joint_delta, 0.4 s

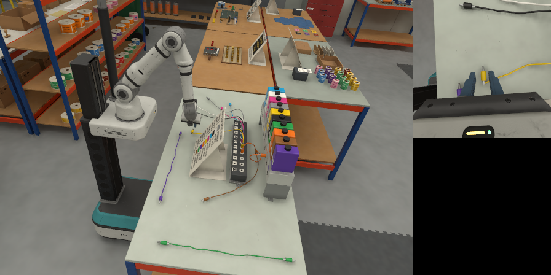R joints 2 36 137 -103 -31 14, 411 98 61, 1 50 -87, 100 -3 0, 27. Torso joints 604. Base. Camera 599 -1275 1066, -5 78 -62, 99 12 7

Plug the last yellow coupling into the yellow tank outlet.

R502518497519503473500 B500500500
